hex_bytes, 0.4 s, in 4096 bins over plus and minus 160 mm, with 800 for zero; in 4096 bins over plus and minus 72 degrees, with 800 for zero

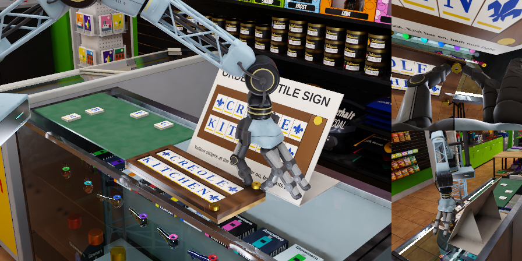R 160 624 1156, 1 100 -2, 81 -2 -59, 25, tips 0 -25 176, 30 120 161, 0 23 178, -30 125 157. Camera 678, 0 39 92, 100 -1 0

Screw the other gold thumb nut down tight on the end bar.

800800800800800800F8D8008597DE8007CB83680078F7D38007C9832
